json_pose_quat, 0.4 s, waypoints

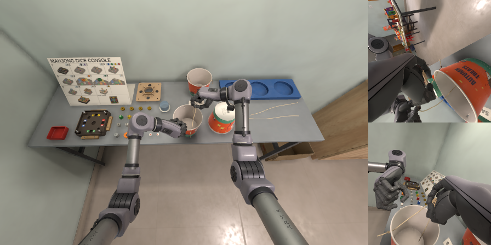R 611 -51 1032, -14 52 -84, 40 81 44, 0, tips 13 43 109, 21 49 110, 5 45 62, -12 43 56, -28 40 50. L 545 7 975, 69 -58 -44, 71 66 25, 4, tips 15 -33 108, 22 -60 110, 5 -43 74, -11 -40 66, -27 -38 59. Base. Head 0 62. Camera 224 0 1596, 47 0 -88, 0 -100 0
{"right": {"position": [0.611, -0.051, 1.032], "rotation": [0.120, -0.180, -0.943, -0.254], "gripper": 0.000, "thumb": [0.013, 0.043, 0.109], "index": [0.021, 0.049, 0.110], "middle": [0.005, 0.045, 0.062], "ring": [-0.012, 0.043, 0.056], "little": [-0.028, 0.040, 0.050]}, "left": {"position": [0.545, 0.007, 0.975], "rotation": [0.518, 0.399, 0.749, -0.109], "gripper": 0.004, "thumb": [0.015, -0.033, 0.108], "index": [0.022, -0.060, 0.110], "middle": [0.005, -0.043, 0.074], "ring": [-0.011, -0.040, 0.066], "little": [-0.027, -0.038, 0.059]}, "base": [0.000, 0.000, 0.000], "head": [0.001, 1.083]}

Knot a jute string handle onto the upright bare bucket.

{"right": {"position": [0.597, -0.053, 1.041], "rotation": [0.122, -0.148, -0.940, -0.282], "thumb": [0.016, 0.050, 0.105], "index": [0.020, 0.042, 0.105], "middle": [0.005, 0.045, 0.063], "ring": [-0.012, 0.042, 0.056], "little": [-0.027, 0.040, 0.051]}, "left": {"position": [0.588, -0.001, 0.989], "rotation": [0.330, 0.212, 0.909, -0.142], "index": [0.022, -0.061, 0.110], "ring": [-0.012, -0.040, 0.065]}}
